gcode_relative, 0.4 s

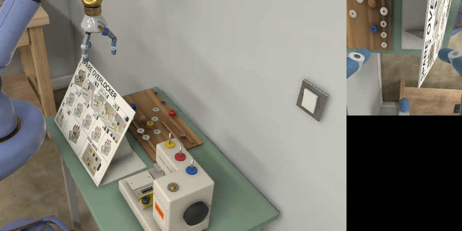R 499 59 301, -1 -1 -100, -77 64 0, 110, tips 0 -63 147, 55 31 147, -54 31 147. Base. Camera -242 -1088 1037, 57 56 -61, 72 -69 4

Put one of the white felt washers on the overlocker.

G91 G1 X44.4 Y72.4 Z-1.5 A-0.2 B0.0 C10.5 S110.3
